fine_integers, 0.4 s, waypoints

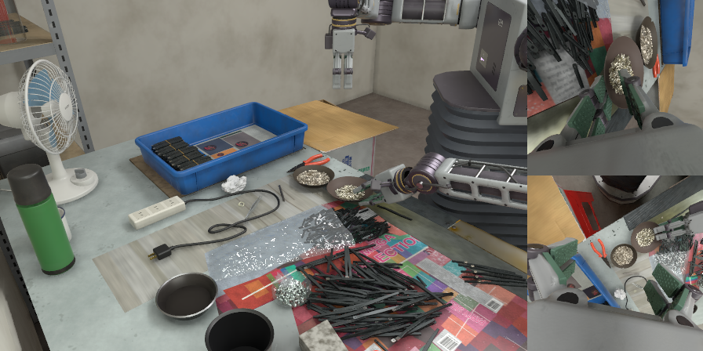R 504 63 1012, 0 0 -100, 0 100 0, 112. L 430 233 749, 55 -56 -62, 44 -43 79, 24. Camera 511 1290 1416, 16 -85 -50, -99 -15 -6
50382,6340,101185,10,-31396,39,11191,42991,23252,74916,20939,8734,4156,2375

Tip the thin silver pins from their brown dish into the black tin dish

50390,6343,101179,9,-31403,19,11194,42949,23255,74924,20930,8732,4153,2110
